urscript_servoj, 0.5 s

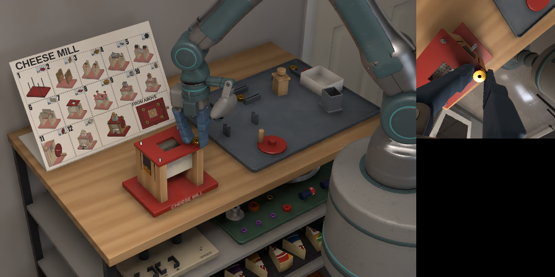R joints -41 29 112 1 45 -83, 384 313 156, -9 -6 -99, -82 -56 11, 24. Torso joints 269. Base. Camera -759 1073 1165, 67 -45 -59, -56 -83 1
servoj([-0.7206, 0.5033, 1.9624, 0.0135, 0.7797, -1.4550])
rq_move(187)
set_torso([0.269])
set_base([0.000, 0.000, 0.0000])

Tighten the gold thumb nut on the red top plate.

servoj([-0.7108, 0.5017, 1.9670, 0.0846, 0.7547, -0.9455])
rq_move(255)
